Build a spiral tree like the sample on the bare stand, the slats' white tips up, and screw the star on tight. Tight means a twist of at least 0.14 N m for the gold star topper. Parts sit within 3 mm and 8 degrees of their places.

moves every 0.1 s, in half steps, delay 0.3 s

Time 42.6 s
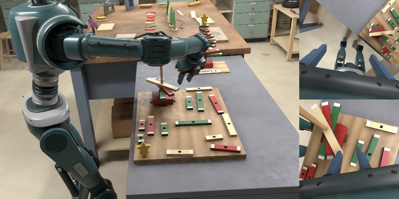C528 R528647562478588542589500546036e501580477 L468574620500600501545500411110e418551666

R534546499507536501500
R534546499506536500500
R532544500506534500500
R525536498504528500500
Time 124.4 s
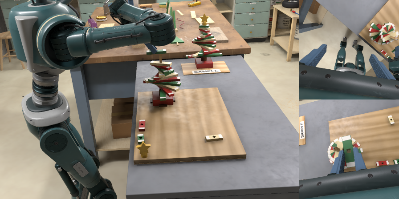C528 R499610563557582502505500400023e505570495 L468574620500600501545500411110e418551666

hold
R501502502
R509502518e499488509
R519504536500498500500e497472519
R523504545e495468526
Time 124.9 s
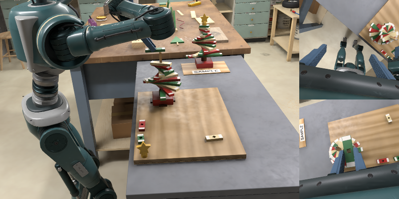C528 R498609564558582500501500400023e504566499 L468574620500600501545500411110e418551666

R522506543e495474526
R516512528e499490518
R506520510
R501524502
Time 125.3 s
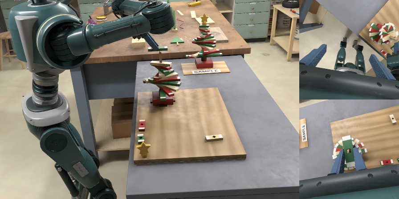C528 R501610570558582500502499400023e504562503 L468574620500600501545500411110e418551666

R500526500
R500536500
R500548500
R500546500
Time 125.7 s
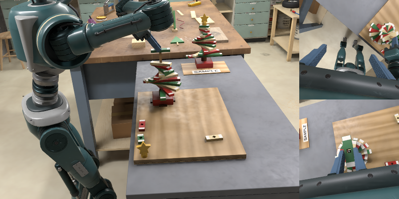C528 R503614574558582501502500400023e504562505 L468574620500600501545500411110e418551666

R500538500
R500524500
R501512502500500500515
R500504500501500502513
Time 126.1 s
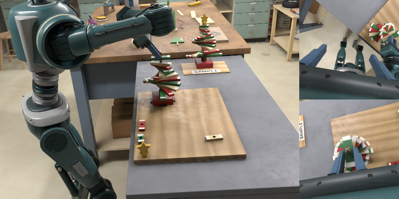C528 R503623574558582501502500400023e505567507 L468574620500600501545500411110e418551666

R502502499
hold
R500498500
hold
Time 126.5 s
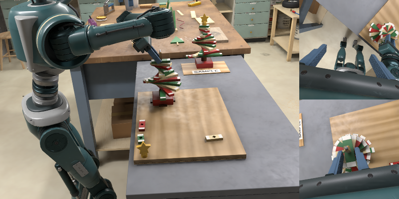C528 R503626574557582501502500400036e505568506 L468574620500600501545500411110e418551666

hold
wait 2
R489478500500498500500
R478458498500494500500
R478462494500482500500
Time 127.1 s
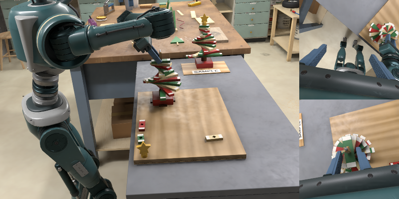C528 R503625574557582501502500400036e505568506 L468574620500600501545500411110e418551666

R487478488500472500500e496480458
R497492486499466503500
R499500487499464503500
R499504487501462502500
